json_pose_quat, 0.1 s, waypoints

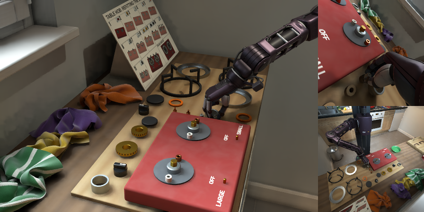R 509 -110 43, 0 0 -100, 84 55 0, 4, tips 13 31 104, 20 48 106, 5 46 105, -8 35 48, -18 34 43. Base. Camera 201 756 586, 44 -76 -49, -87 -50 0
{"arm": {"position": [0.509, -0.110, 0.043], "rotation": [0.001, 0.476, 0.879, 0.000], "gripper": 0.004, "thumb": [0.013, 0.031, 0.104], "index": [0.020, 0.048, 0.106], "middle": [0.005, 0.046, 0.105], "ring": [-0.008, 0.035, 0.048], "little": [-0.018, 0.034, 0.043]}, "base": [0.000, 0.000, 0.000]}

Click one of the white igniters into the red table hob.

{"arm": {"position": [0.508, -0.098, 0.083], "gripper": 0.000, "thumb": [0.015, 0.044, 0.099], "index": [0.019, 0.041, 0.103], "middle": [0.005, 0.041, 0.102], "ring": [-0.008, 0.035, 0.047]}, "base": [0.000, 0.001, 0.000]}
